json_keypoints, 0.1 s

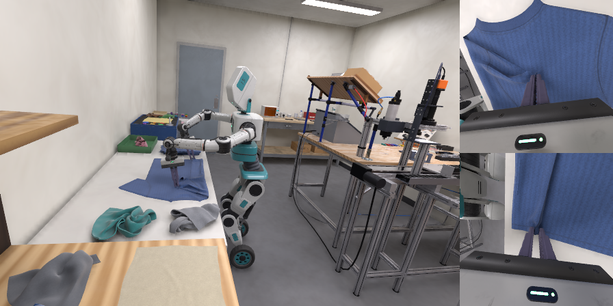R 442 -55 848, -34 -3 -94, 93 11 -34, 14. L 484 465 848, -17 -2 -98, 98 12 -17, 3. Base. Camera 287 1750 1455, -8 -95 -29, -99 5 9
{"right": {"points": [482.7, -50.6, 960.9, 425.7, -56.6, 854.0, 457.8, -52.8, 842.3]}, "left": {"points": [504.1, 467.2, 966.1, 495.0, 465.9, 845.9, 472.2, 463.2, 849.9]}, "base": [0.0, 0.0, 0.000]}

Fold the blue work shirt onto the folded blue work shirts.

{"right": {"points": [482.8, -50.8, 961.2, 418.3, -57.8, 857.2, 465.3, -52.2, 839.8]}, "left": {"points": [504.2, 467.3, 966.0, 508.0, 467.7, 843.4, 458.9, 461.8, 852.2]}}
